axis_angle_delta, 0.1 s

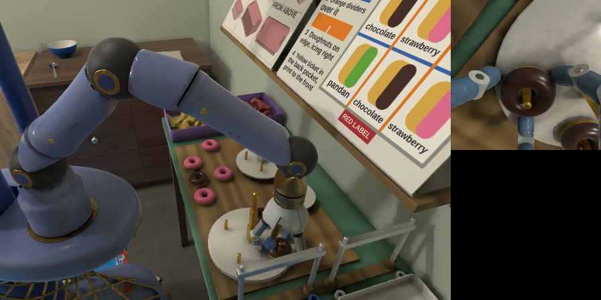R 592 -46 39, 0 -1 -100, -60 80 -1, 56, tips 0 -36 146, 32 18 147, -31 18 146. Base. Camera 515 -483 619, -8 80 -59, 99 10 0

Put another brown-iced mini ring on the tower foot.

gripper: 7.1; thumb: 0.0 -0.7 0.0; index: 0.6 0.4 0.0; middle: -0.7 0.4 0.0
